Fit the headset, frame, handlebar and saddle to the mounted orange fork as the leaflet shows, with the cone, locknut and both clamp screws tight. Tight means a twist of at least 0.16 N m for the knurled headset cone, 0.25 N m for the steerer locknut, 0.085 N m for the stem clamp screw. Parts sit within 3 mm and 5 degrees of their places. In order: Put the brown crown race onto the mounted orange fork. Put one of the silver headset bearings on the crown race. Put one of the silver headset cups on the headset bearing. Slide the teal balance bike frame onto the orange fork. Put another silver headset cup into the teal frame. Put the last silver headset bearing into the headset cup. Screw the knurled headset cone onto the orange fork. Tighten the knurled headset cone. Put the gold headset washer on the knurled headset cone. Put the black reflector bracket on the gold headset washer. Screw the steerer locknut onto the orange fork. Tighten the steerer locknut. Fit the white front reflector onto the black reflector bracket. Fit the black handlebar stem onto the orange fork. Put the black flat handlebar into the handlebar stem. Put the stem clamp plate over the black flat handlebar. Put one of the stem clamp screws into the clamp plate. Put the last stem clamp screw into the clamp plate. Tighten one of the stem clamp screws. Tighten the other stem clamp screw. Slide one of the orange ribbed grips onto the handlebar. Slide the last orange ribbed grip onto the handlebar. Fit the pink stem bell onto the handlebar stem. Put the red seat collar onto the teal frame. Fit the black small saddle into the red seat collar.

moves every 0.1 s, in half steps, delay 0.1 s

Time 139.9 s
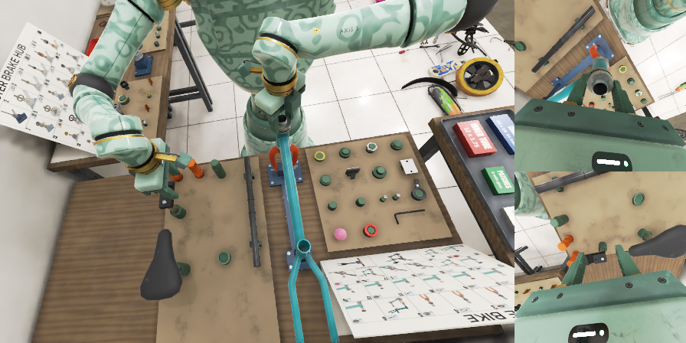C563 R432631309498600502511502401054e384597359 L498623345499600502577499564043e572564352

L499500502500612500500
L499500502500612500500
L499500502500612500500
L499500502500612500500e494546503
L499500502500612500500
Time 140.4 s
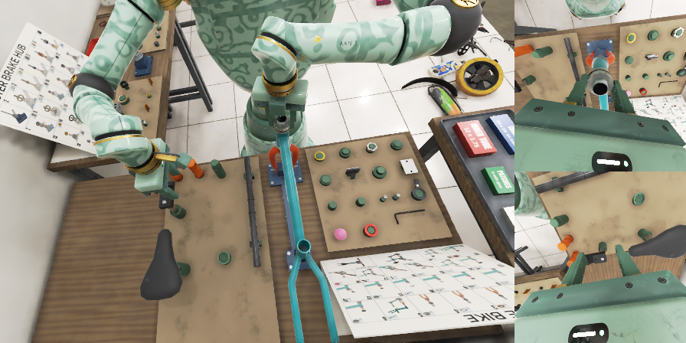C563 R432631309498600502511502401054e385597359 L501623346502600502594499467043e572575352

L499500502500612500500
L500500500498612499500e490544506
L502500501498604499514
L502500501500566500511
L499502502500524500500
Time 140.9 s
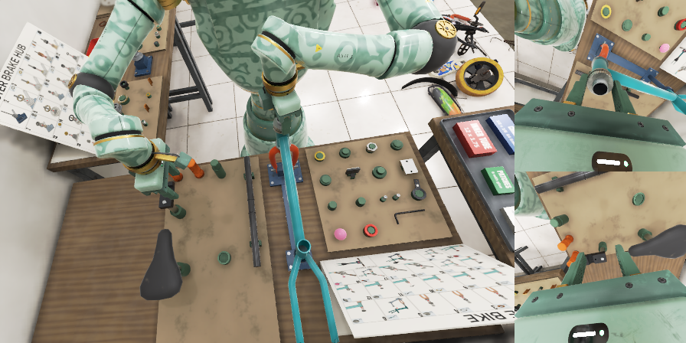C563 R431631309498600502511502401054e385597359 L503623344502600499523499403057e570586354

L499500502
L499500502500492500500
L499498502500454500500
L500498500500412500500e505468494
L502498501500390500500
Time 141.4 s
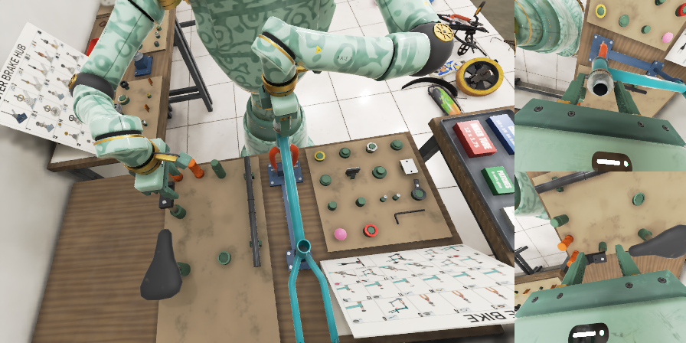C563 R432631309498600502511502401054e385597359 L502624344502600499525499403054e570586354

L502500501500386500500
L500498500500388500500
L499498502500388500500e502462496
L499498502500388500500
L502500501500386500500
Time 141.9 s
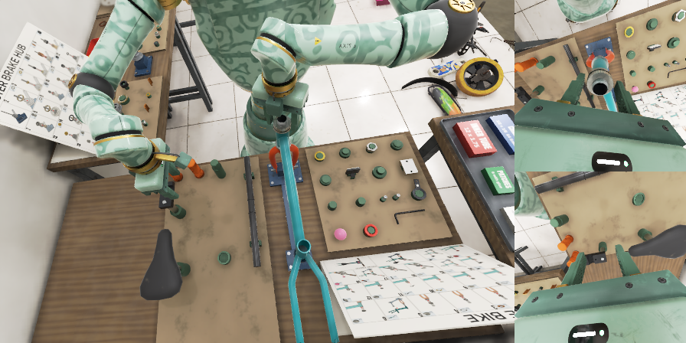C563 R432631309498600502511502401054e385597359 L500624346502600502595499470054e572575352

L500498500499384502500
L500498500500386500500
L501498503500388500500
L501498503500388500500e495462502
L502498501500386500500
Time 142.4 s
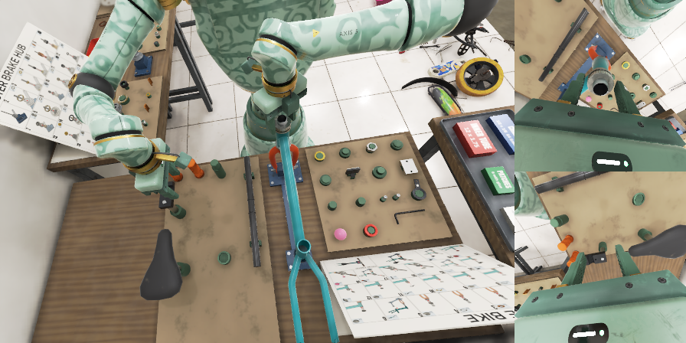C563 R432631309498600502511502401054e385597359 L498624345499600502574499567054e572563352

L500500500500386500500
L499500502500388500500
L499498502500386500500
L499498502499386502500
L500498500499388502500
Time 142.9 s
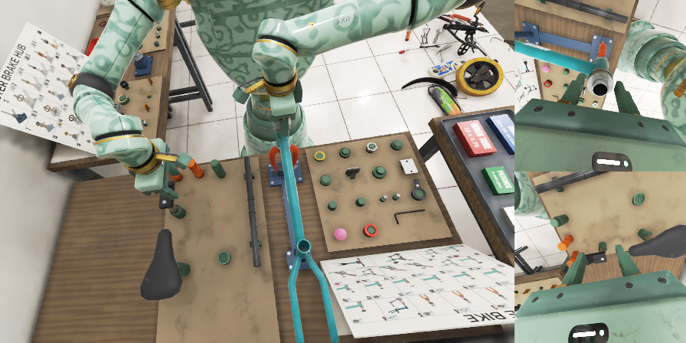C563 R432631309498600502511502401054e385597359 L498624342498600500480499598054e570552353

L502498501500388500500
L502498501500388500500
L499498502500386500500
L499498502500386500500
L499498502499386502500
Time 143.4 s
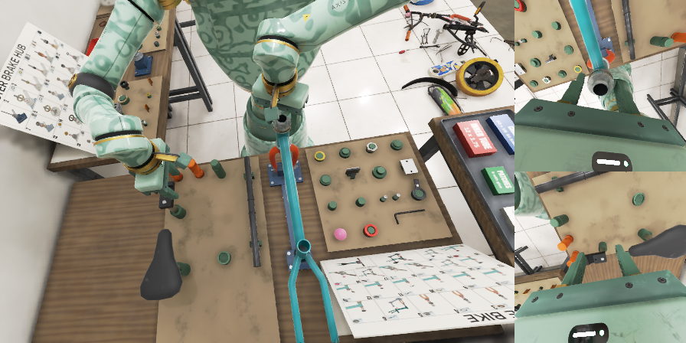C563 R432631309498600502511502401054e385597359 L500624341499600498406500534054e565541356

L500498500499388502500
L502498501500386500500
L502498501500394500500
L499498502499434502500
L499498502499474502500
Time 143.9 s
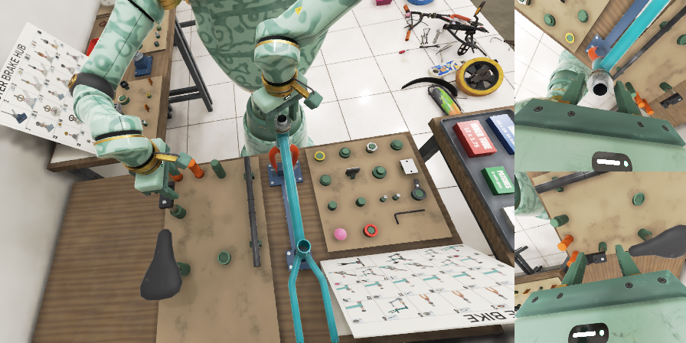C563 R432631309498600502511502401054e385597359 L502624342501600498422499438054e558529361

L502500501500496500500
hold
L499500502500502500482
hold
L499498502500500500500
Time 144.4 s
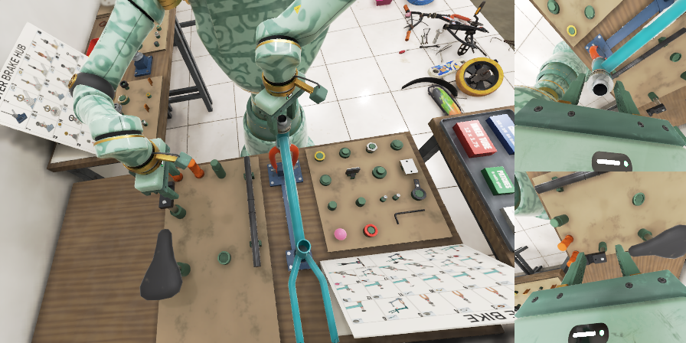C563 R432631309498600502511502401054e385597359 L502624342501600497430499429044e557528361

hold
L499498502500508500500
L499500502500546500490
L499500502500588500500
L499500502500608500500
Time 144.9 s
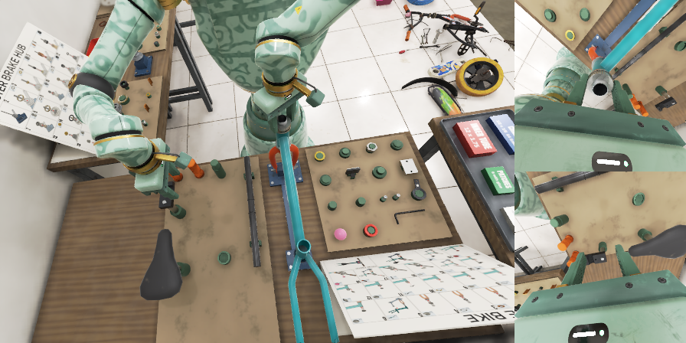C563 R432631309498600502511502401054e385597359 L502624342501600497416499446043e559529360

L499500502500614500500
L499500502501614498500
L499500502501614498500
L501500503501614498500
L501500503501614498500
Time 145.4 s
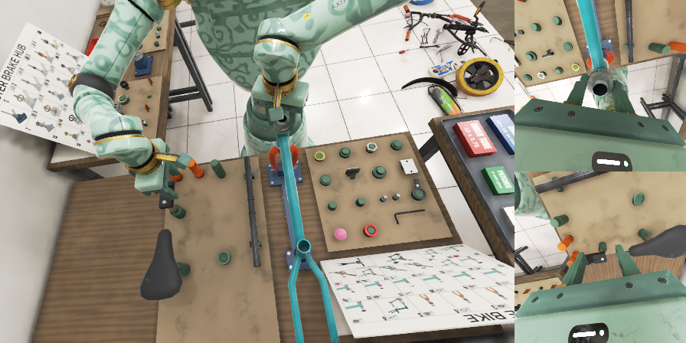C563 R432631309498600502511502401054e385597359 L500624341498600498410499544043e566541356

L502500501501612498500
L502500501498614499500
L502500501498614499500
L502500501498614499500
L502500501498614499500
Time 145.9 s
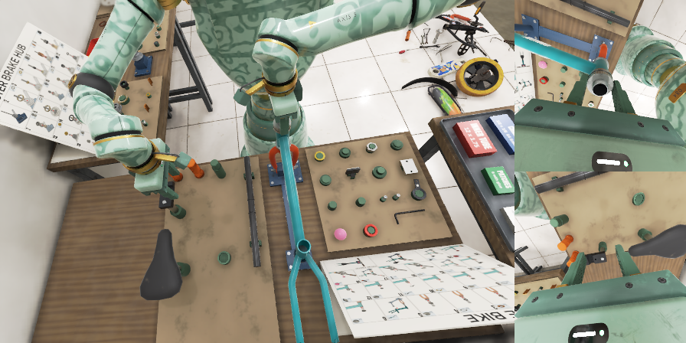C563 R431631309498600502511502401054e385597359 L498624343497600500492499600043e570553353

L502500501498614499500
L502500501498612499500e505548496
L500500500498612499500
L500500500500614500500
L500500500500614500500
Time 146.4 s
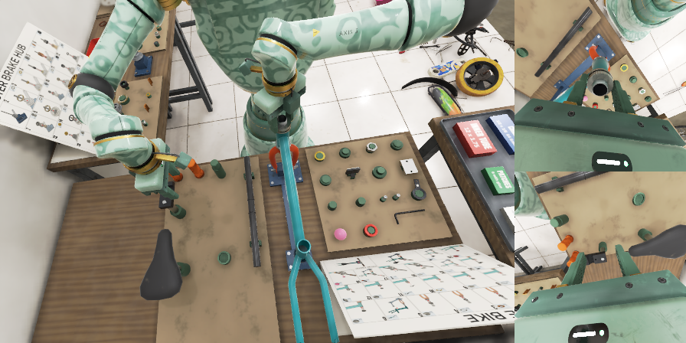C563 R432631309498600502511502401054e384597359 L498624345499600502582499558043e572565352

L501500498500614500500
L501500498500614500500
L500500500498614499500e496546503
L500500500498612499500
L500500500500614500500
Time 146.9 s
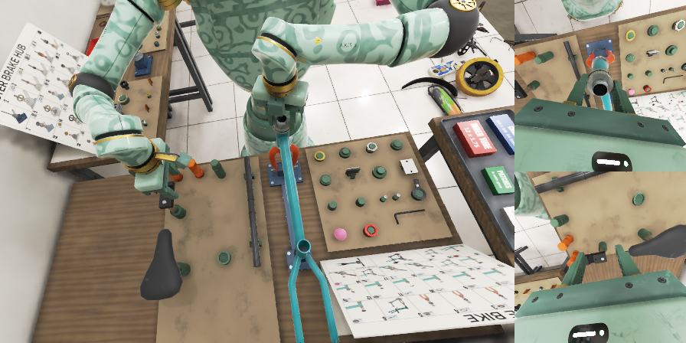C563 R432631309498600502511502401054e385597359 L501624346502600502591499459043e572575352

L500500500500612500500
L500500500500614500500e490546506
L500500500500606500514
L500500500500568500511
L499502502500526500500
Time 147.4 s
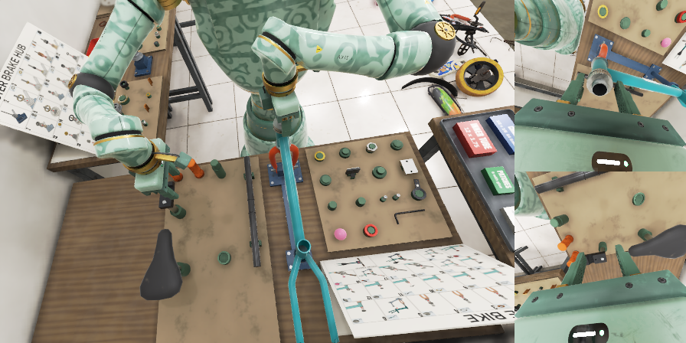C563 R432631309498600502511502401054e385597359 L503624344502600499517499401057e570586354

hold
L499498502500492500500
L499498502500452500500
L500500500500412500500
L502500501500392500500e509464496
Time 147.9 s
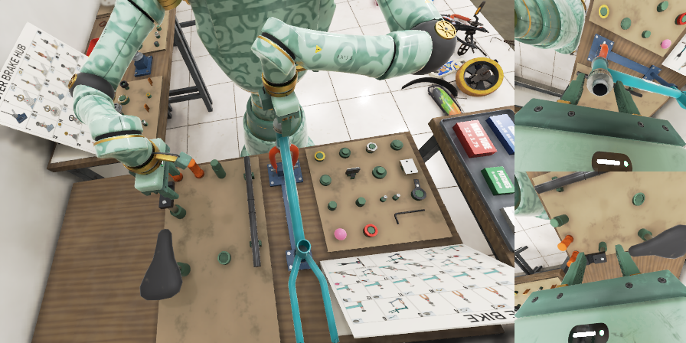C563 R432631309498600502511502401054e385597359 L502624345503600500534499406054e570586354

L501498503500386500500
L499498502499384502500
L500498500499386502500
L500498500500386500500e504462497
L499498502500386500500
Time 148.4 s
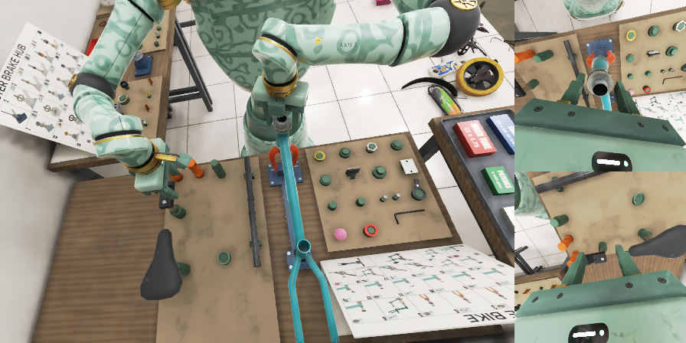C563 R432631309498600502511502401054e385597359 L500624346501600501598499480054e572575352

L499500502500386500500
L502498501500388500500
L502498501500386500500
L499498502500386500500
L499498502499388502500
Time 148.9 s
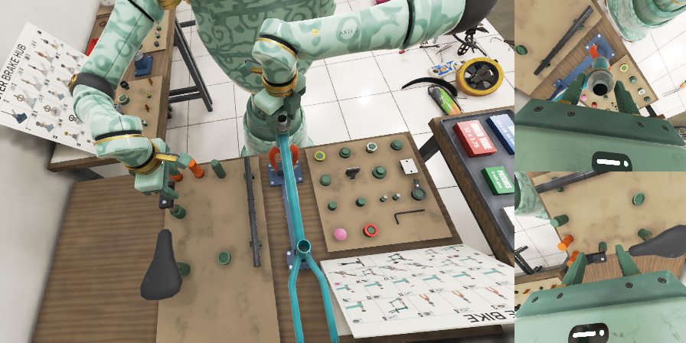C563 R432631309498600502511502401054e385597359 L498624345499600501566499575054e572564352

L500498500499388502500e498466504
L502498501502388501500
L501500503502388501500
L500498500500388500500
L499498502500386500500
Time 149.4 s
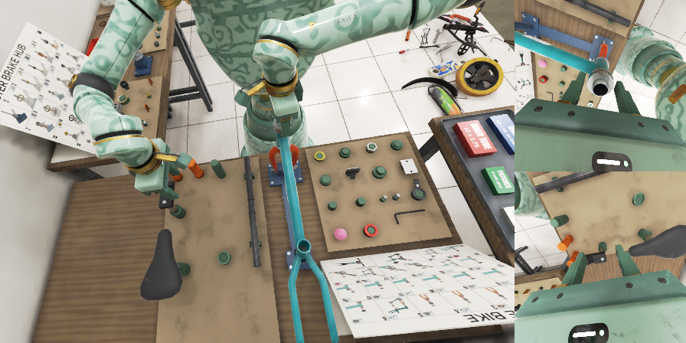C563 R432631309498600502511502401054e385597359 L498624342498600500470500596054e570553353

L499498502499386502500
L502500501499386502500
L500500500500386500500
L499498502500386500500
L499498502500388500500
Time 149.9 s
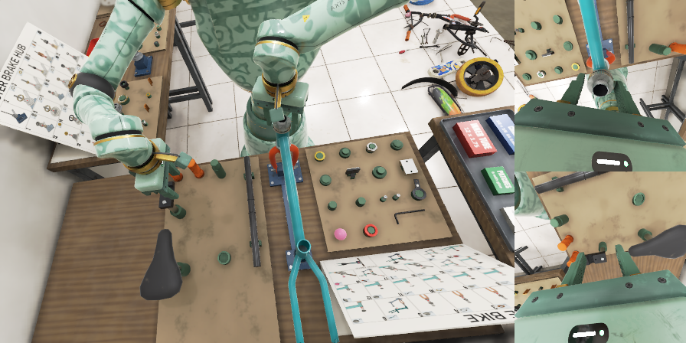C563 R432631309498600502511502401054e385597359 L500624341499600497403500522054e566541356

L501498503499388502500
L502498501499386502500
L500498500499394502500
L500498500500434500500
L500498500500474500500
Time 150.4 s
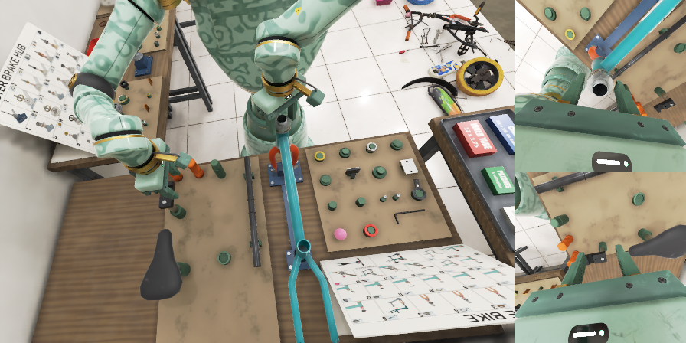C563 R432631309498600502511502401054e385597359 L502624342501600497427499432054e559530360

hold
hold
L502500501500502500482
hold
L500498500
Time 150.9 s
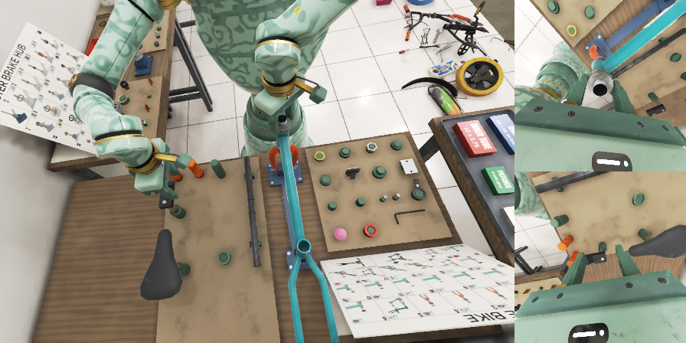C563 R432631309498600502511502401054e385597359 L502624342501600497430499429043e558529361

hold
L500498500500508500500
L499498502500546500490
L499498502500588500500
L499498502500608500500
L499498502501614498500
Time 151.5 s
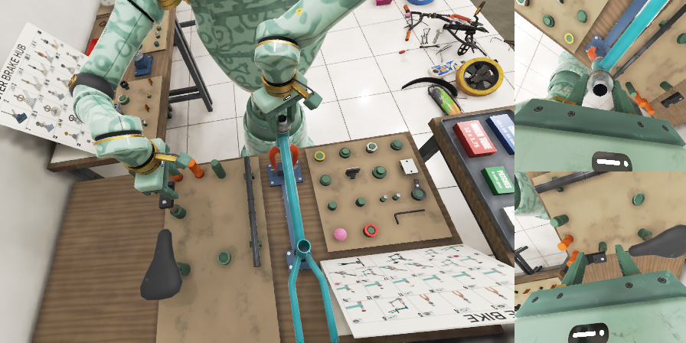C563 R432631309498600502511502401054e385597359 L502624341500600497411499454043e561532359

L499498502501614498500
L501498503501612498500
L501498503501614498500
L501498503501614498500
L501498503501614498500
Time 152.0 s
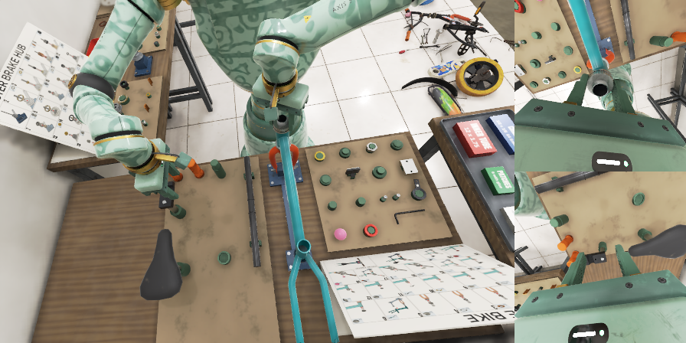C563 R431631308498600502511502401054e385597359 L499624341498600498416499554043e567544355

L501498503501614498500
L502498501500614500500
L502498501500614500500
L502498501500614500500
L502498501500612500500
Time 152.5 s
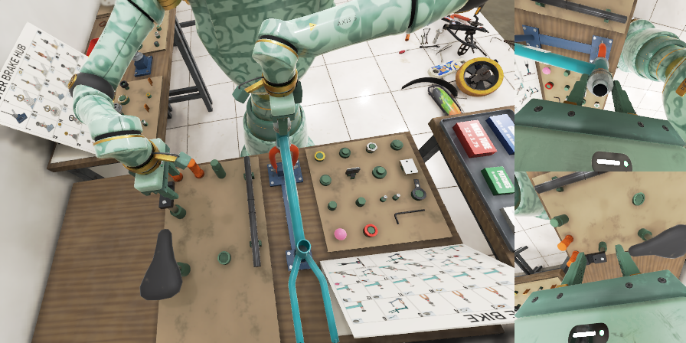C563 R431631309498600502511502401054e385597359 L498624343498600501504499600043e571556353

L500498500498614499500
L500498500498614499500
L500498500500614500500
L500498500498614499500e498546499
L500498500498614499500
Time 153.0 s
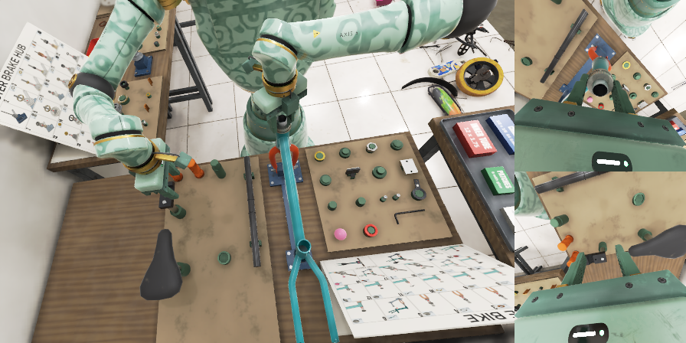C563 R432631309498600502511502401054e385597359 L499624345500600502588499548043e572567352

L500498500500616500500
L500498500500614500500
L500498500498616499500e494544503
L500498500498614499500
L500498500498614499500
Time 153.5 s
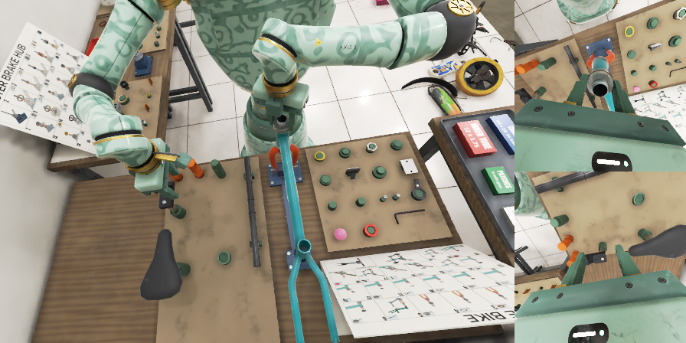C563 R432631309498600502511502401054e385597359 L501624346502600501586499449043e572578353

L500498500498616499500e488542505
L500498500498610499514
L498500499500570500511
L500500500500530500500
hold
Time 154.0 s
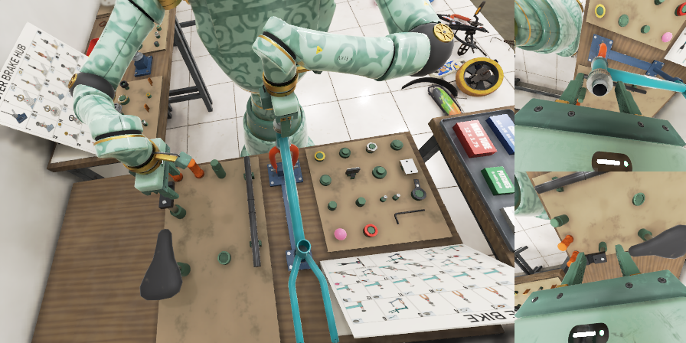C563 R432631309498600502511502401054e385597359 L503624344502600499514499401054e570588354

L501500503500494500500
L499500502500454500500
L499498502500412500500e505468494
L499498502500390500500
L501498503500386500500
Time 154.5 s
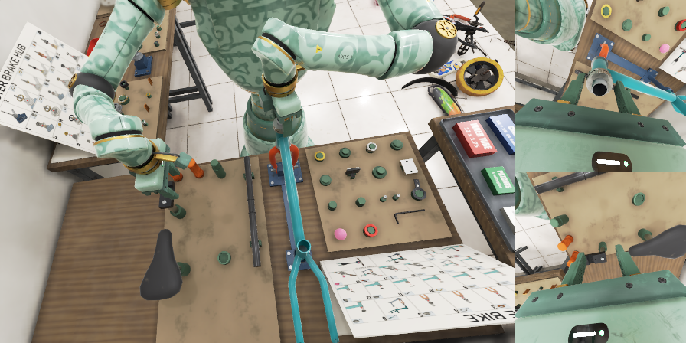C563 R432631309498600502511502401054e385597359 L502624345502600500542499409054e570585353

L502498501500384500500
L500498500500386500500e506462497
L500498500500386500500
L500500500500388500500
L500498500499388502500
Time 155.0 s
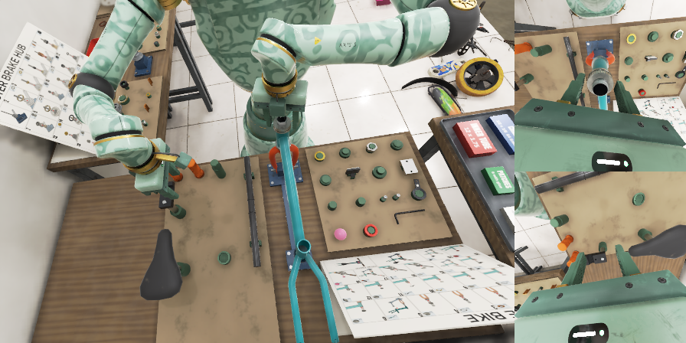C563 R432631309498600502511502401054e385597359 L500624346502600502599499489054e572574352

L499498502499386502500
L501498503500386500500
L501498503500386500500e499462502
L499498502500388500500
L499498502500386500500
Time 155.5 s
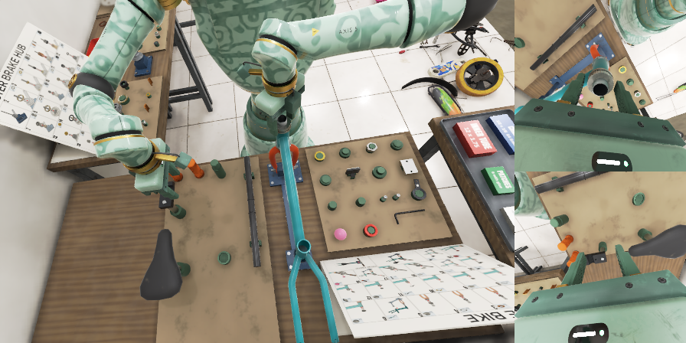C563 R432631309498600502511502401054e385597359 L498624344499600501560500580054e572562352

L502498501500388500500
L502498501499388502500
L499500502499388502500
L499500502500386500500
L500498500502386501500
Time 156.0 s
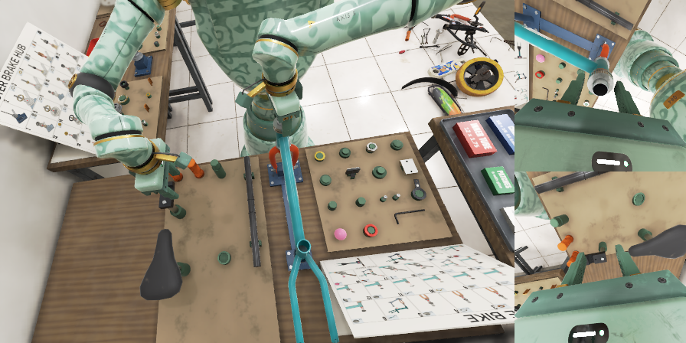C563 R432631309498600502511502401054e385597359 L498624342498600499462500593054e569551354

L500496500499388502500
L502498501499388502500
L501500503500386500500
L499498502500386500500
L499498502499386502500
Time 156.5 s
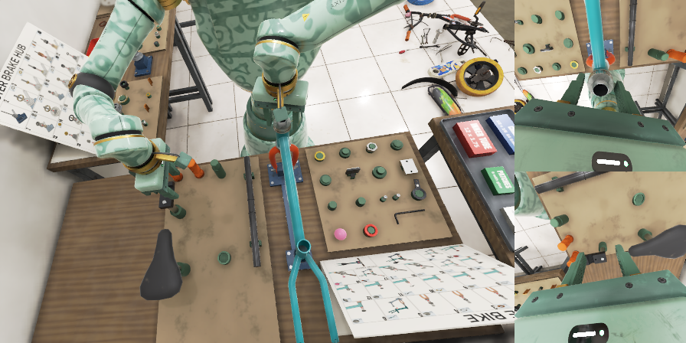C563 R432631309498600502511502401054e385597359 L501624341499600497401500515054e565539356

L500498500499386502500
L502498501500394500500
L500498500500432500500
hold
hold
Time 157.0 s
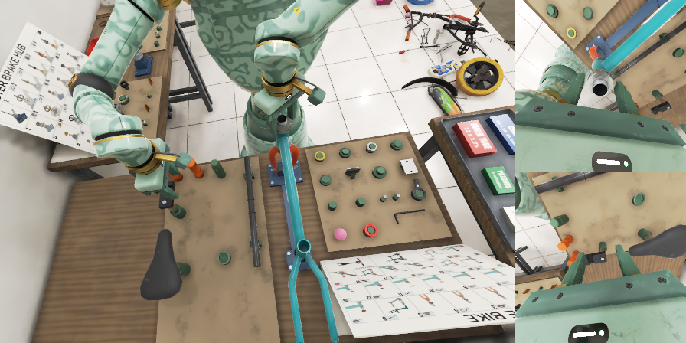C563 R432631309498600502511502401054e385597359 L502624342502600497428499431054e558529361

hold
L501500503500500500500
L499500502500500500482
hold
L500498500
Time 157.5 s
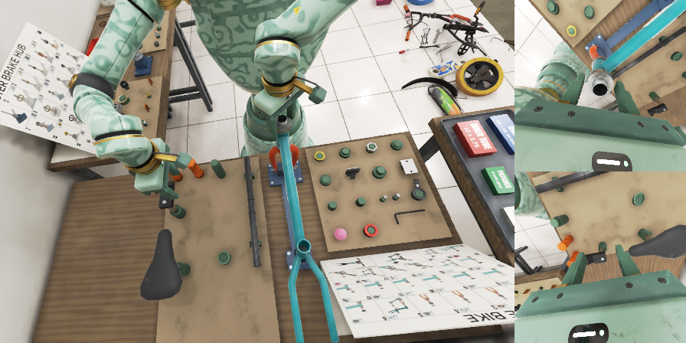C563 R432631309498600502511502401054e385597359 L502624342501600497429499430046e557529361

L500498500
L500498500500506500500
L500498500500532500500
L500498500500562500490
L499498502500578500500
